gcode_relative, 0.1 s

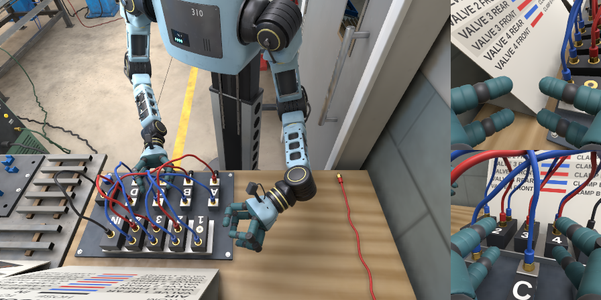R 450 56 955, 73 68 2, 68 -73 5, 60, tips 19 -38 131, 19 38 131, -19 38 131, -19 -38 131. L 487 332 987, 86 -44 -25, -51 -77 -39, 22, tips 19 19 109, 19 -19 109, -19 -19 109, -19 19 109. Base. Camera 670 483 1591, -52 -38 -77, -53 84 -6

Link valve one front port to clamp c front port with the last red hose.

T1 G91 G1 X-2.5 Y-1.2 Z0.3 A0.0 B0.0 C0.0 S60.0
T2 G91 G1 X-1.4 Y7.8 Z5.1 A2.9 B0.7 C3.8 S21.6
